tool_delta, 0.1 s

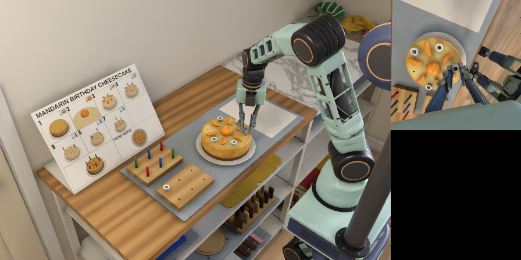R 194 898 1077, 0 100 0, 99 0 -13, 18. Base. Camera 1016, 1 65 76, 100 -1 0

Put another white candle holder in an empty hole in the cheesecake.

R500500505500500500490 B500500500
